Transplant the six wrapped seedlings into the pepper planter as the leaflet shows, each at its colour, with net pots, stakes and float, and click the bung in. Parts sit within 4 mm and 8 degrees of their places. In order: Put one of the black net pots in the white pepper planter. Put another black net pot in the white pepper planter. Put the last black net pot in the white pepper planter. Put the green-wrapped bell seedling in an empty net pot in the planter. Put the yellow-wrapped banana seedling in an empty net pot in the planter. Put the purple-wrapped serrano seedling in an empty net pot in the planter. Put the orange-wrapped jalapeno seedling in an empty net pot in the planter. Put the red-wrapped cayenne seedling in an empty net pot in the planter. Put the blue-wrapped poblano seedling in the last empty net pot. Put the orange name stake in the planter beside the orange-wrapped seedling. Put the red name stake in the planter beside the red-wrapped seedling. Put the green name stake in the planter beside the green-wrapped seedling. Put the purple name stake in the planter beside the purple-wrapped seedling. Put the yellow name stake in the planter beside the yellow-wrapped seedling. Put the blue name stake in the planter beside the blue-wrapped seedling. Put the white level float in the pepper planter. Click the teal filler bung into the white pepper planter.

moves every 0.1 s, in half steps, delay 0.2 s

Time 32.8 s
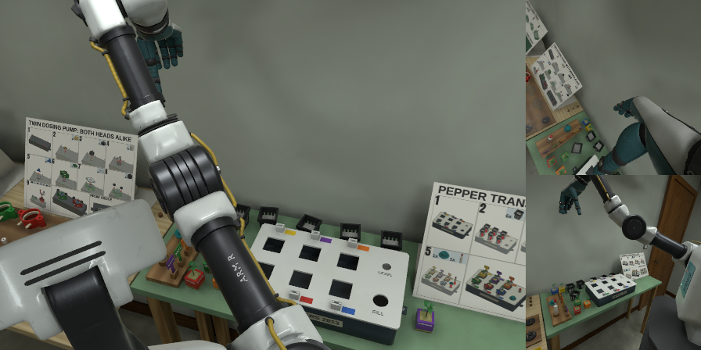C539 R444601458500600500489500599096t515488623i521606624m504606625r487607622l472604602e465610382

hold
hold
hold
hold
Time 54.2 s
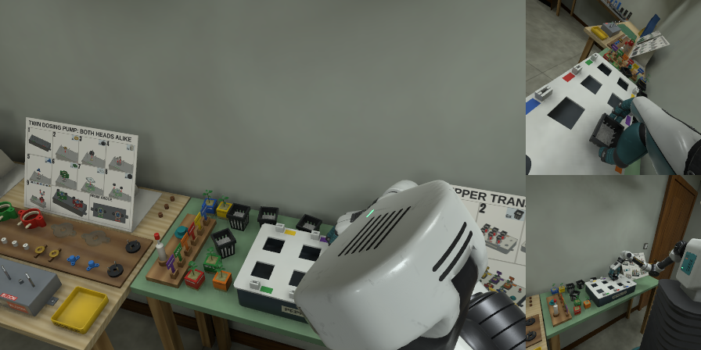C539 R543720441500600500406500533051t516512624i524579625m506578625r490543556l478542551e601698369

R497510498
R497510498
R498508496
R499502497
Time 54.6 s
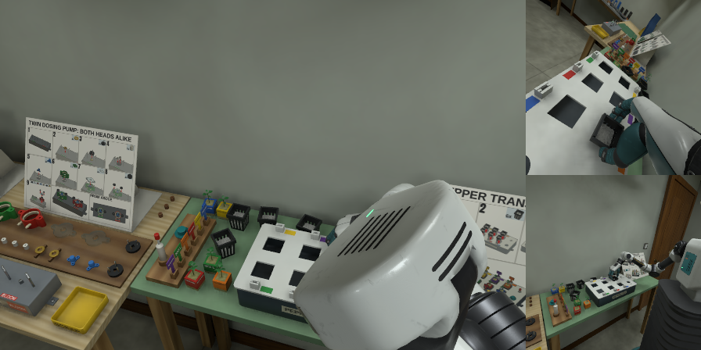C539 R543723441500600500406500533051t516512624i524579625m506578625r490543556l478542551e600699368

hold
hold
Rt501508500i500496500m500496500
Rt499500500i500499500m500499500
Rt500498500i500502500m500502500
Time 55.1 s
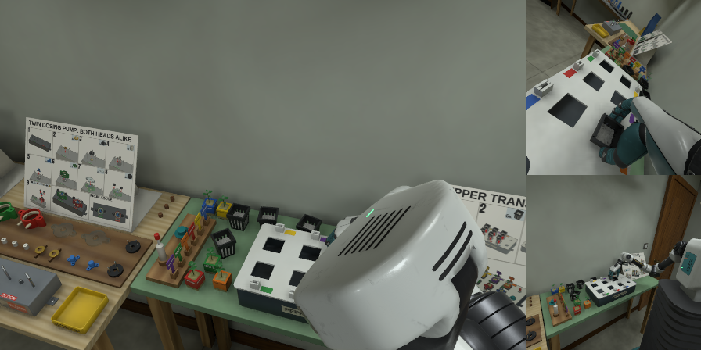C539 R543724441500600500406500533052t515512624i524579625m506579625r490543556l478542551e600700367

Rt500496500i500504500m500504500
Rt500492500i500510500m500510500r500499502l500499501
Rr500500504l501497503
Rt500496500r500499504l500499504
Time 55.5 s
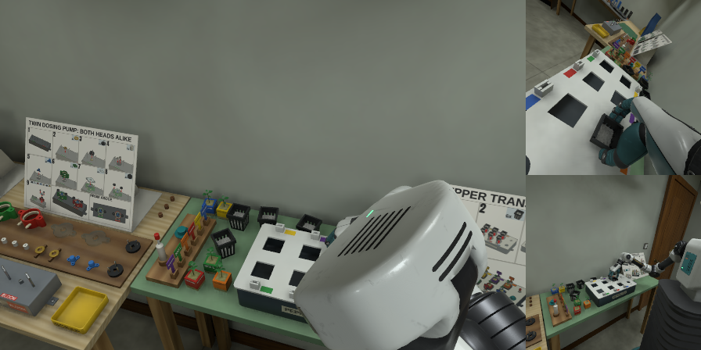C539 R543724441500600500406500533061t515507624i524584626m506584626r490543556l478542551e600700367

Rr500497504l500499503
Rt500501500r500498504l500499505
Rr500498504
Rr500500502l501500504
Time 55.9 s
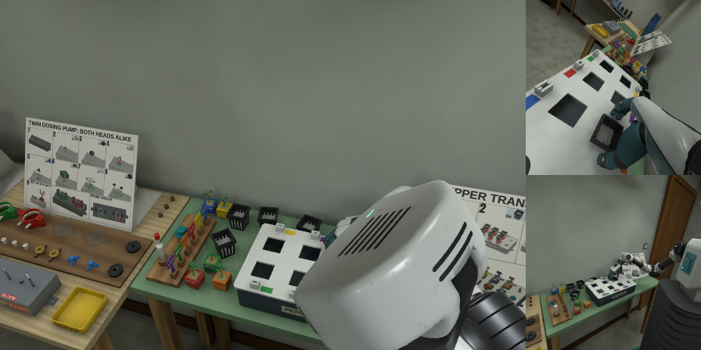C539 R543724441500600500406500533071t515503624i524589626m506589626r490540561l478540555e600700367

Rr500500502l501500502
R498486499
R498468499r500500502
R490452512500502500500
R479448536500506500500
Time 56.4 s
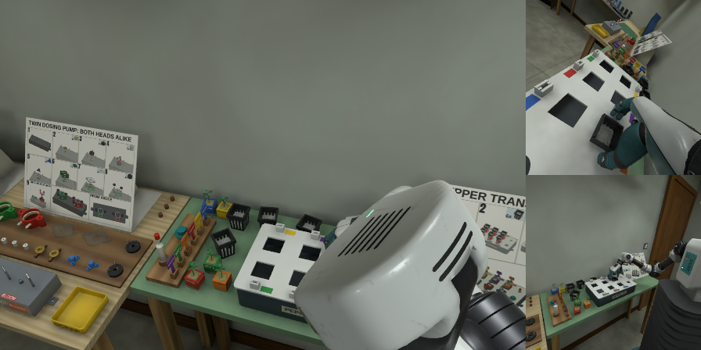C539 R543723441500600500406500533070t515504624i524589626m506589626r490540565l479539559e601699368

R465456563500510500500
R456470579500512500500
R449484589500512500500
R450492591500514500500
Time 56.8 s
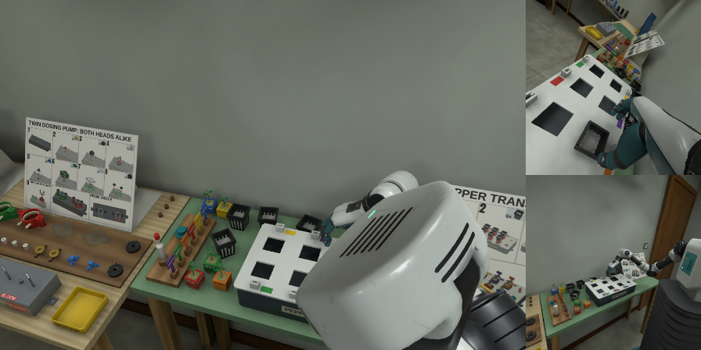C539 R539715449500600500407500538070t515504624i524589626m506589626r490540566l479539560e588698377

R451498592503514499500
R451502592503514499500
R454510585503512499500
R462520573503512499500
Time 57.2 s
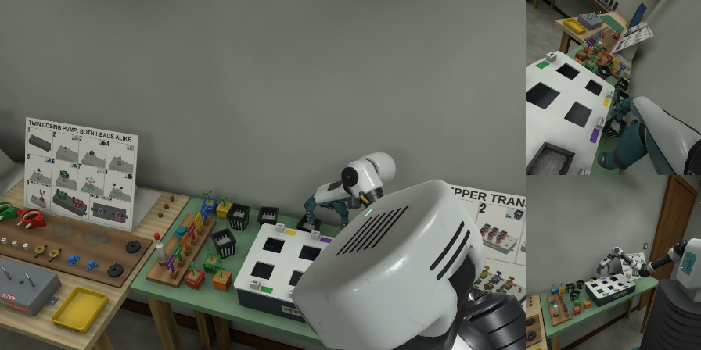C539 R531714465500600499410500545070t515504624i524589626m506589626r490540566l479539560e572694385

R472526553503510499500
R481530536
R491526518503504499500
R497518505
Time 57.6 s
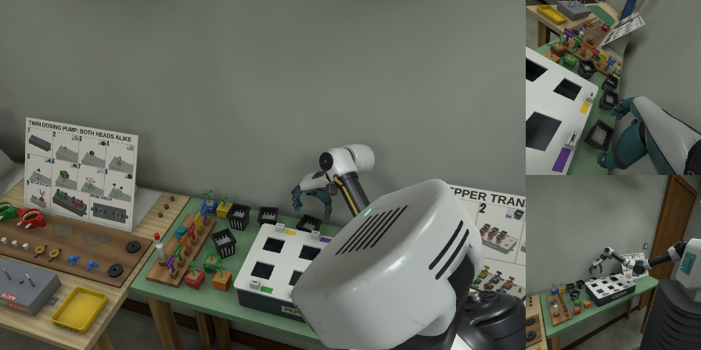C539 R523718481500600499414500551070t515504624i524589626m506589626r490540566l479539560e557684394

R500508500
hold
hold
hold
